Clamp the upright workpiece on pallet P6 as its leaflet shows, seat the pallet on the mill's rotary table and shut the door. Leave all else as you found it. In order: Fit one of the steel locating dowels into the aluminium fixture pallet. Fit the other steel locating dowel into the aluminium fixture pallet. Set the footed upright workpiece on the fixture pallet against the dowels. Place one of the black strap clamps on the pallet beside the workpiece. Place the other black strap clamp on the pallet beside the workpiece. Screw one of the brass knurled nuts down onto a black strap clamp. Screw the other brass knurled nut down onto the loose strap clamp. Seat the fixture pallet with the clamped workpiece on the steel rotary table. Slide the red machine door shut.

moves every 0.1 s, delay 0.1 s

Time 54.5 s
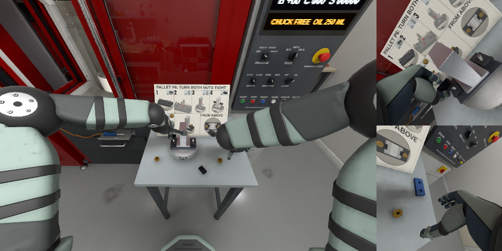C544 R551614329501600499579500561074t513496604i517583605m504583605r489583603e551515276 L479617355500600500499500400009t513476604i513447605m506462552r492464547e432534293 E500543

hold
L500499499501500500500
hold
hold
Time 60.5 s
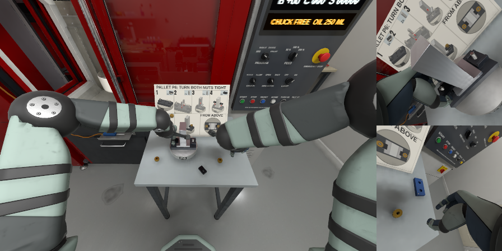C543 R551614329501600499579500561017t513518604i513559605m506537562r492533555e551515275 L481624355501600498500498400026t513487604i512434606m506463562r492466555e434537296 E500543

R483487496t500498500 L487482491
R473492494 L476485484500500501500
R465502493 L465492479
R461510493 L459497476500500501500
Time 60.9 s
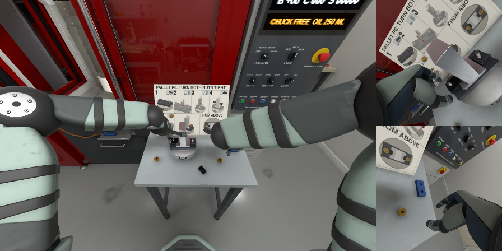C543 R544610328501600499579500561022t512515605i513564606m505537562r492533556e547513272 L476617352500600498500498400026t513487604i512434606m505463562r492466555e429533292 E500543

R460519493 L458503475
R462524493 L462506476500500501500
R467527493e477523522 L470512480e470510488
R473527494501501501500e483524524 L478516485
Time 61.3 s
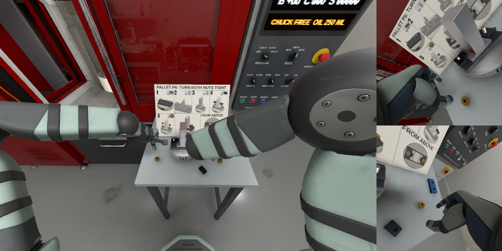C543 R529616326502600499579499561022t512515605i513564606m505537563r492533556e535518276 L460618342499600499500499400026t513487604i512434606m505463562r492466555e414532284 E500543

R481527496e488524523 L487518491
R488525497e492524522 L493516494
R493521498e498522520 L497511496
R496516498e500519517 L499506497
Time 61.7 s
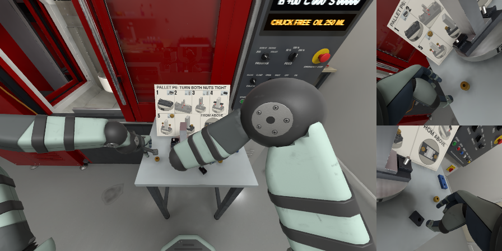C543 R520628324501600499580499561022t512515605i513564606m505537563r492533556e530528285 L453625338499600498500498400026t513487604i512434606m505463562r492466555e407537282 E500543

R499510498e499513510 L500502498
R500506498e498507505
Re498503502
hold
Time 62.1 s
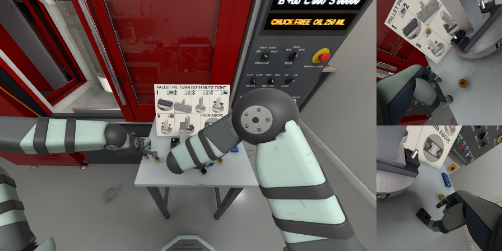C543 R518633324501600500580499561022t512515605i513564606m505537563r492533556e529533290 L452627337499600498500498400026t513487604i512434606m505463562r492466555e406537283 E500543

hold
hold
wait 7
R501504499499500500500
R500509500
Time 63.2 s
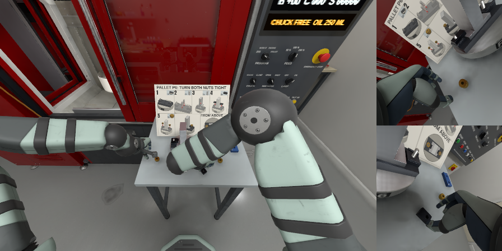C543 R518633324501600499580500561022t512515605i513564606m505537563r492533556e529533290 L452627338499600498500498400026t513487604i512434606m505463562r492466555e407538283 E500543

R500513500499500500500
R500515500499500500500
R501514499
R501512499
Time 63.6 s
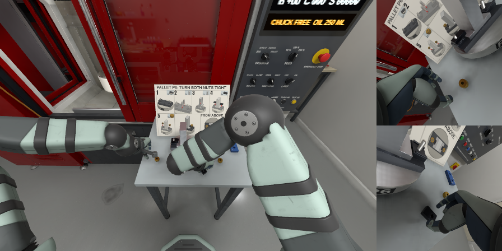C543 R518639324501600498580501561022t512515605i513564606m505537563r492533556e528537292 L452627338499600498500498400026t513487604i512434606m505463562r492466555e407538283 E500543

R501508499
R501505498
R501502498
hold
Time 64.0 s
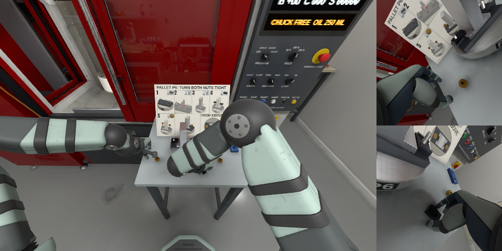C543 R518642324501600498580501561022t512515605i513564606m505537563r492533556e526539293 L452627337499600498500498400026t513487604i512434606m505463562r492466555e407538283 E500543

hold
Rt500504500i500495500
Rt500506500i500494500
Ri500494500
R501500499t500505500i500493500
Rt500504500i500493500
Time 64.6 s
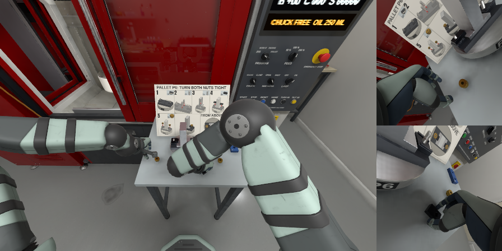C543 R518642324501600498580500561015t512520605i513559606m505537562r492533556e526539293 L452627338499600498500498400026t513487604i512434606m505463562r492466555e407538283 E500543

Rt500504500i500493500
Rt500504500i501492500
Rt500503499i501494498r500500499
Rt501510497i502488496m500500498r500500498
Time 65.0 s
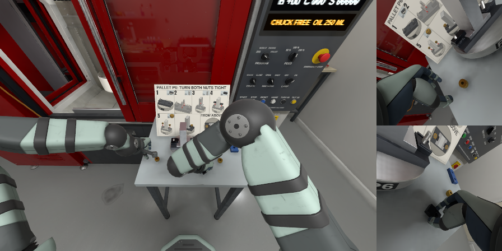C543 R518642324501600498580500561010t512522605i512554607m505537563r492533556e526539293 L452627338499600498500498400026t513487604i512434606m505463562r492466555e407538283 E500543

Rt502517495i503483493m500500497r500500497
Rt502518494i503483493
Rt502519494i503482493m500500497r500500497
Rm500500497
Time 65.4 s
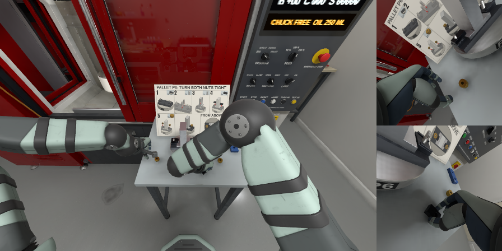C543 R518642324501600498580500561009t513523604i513552605m505537560r492533553e526540293 L452627338499600498500498400026t513487604i512434606m505463562r492466555e407538283 E500543

Rt502518495r500500498
Ri503483494m500500497r500500498
R501497499
R501492499m500500498r500500498
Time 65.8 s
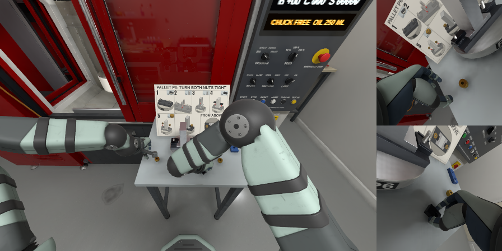C543 R518642324501600498580500561009t513523604i514552606m505537556r492534550e526540293 L452627338499600498500498400026t513487604i512434606m505463562r492466555e407538283 E500543

R501484500t502518494m500500498r500501498
R501477499
R500471500500499500500
R499466503500496500500i501481493m500501498r500501499
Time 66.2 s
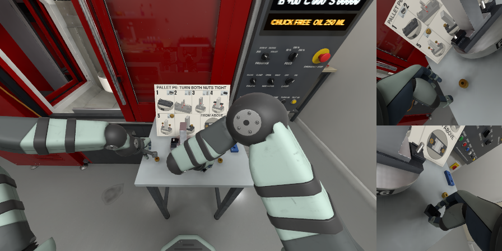C543 R518635324501600498579501561008t512524604i515553606m505537554r492534548e528535291 L452627337499600498500498400026t513487604i512434606m505463562r492466555e407538283 E500543

R497461509500491500500
R495458517500485500500
R492462523500479500500
R491472527500476500500t504517495i503482493r499501499
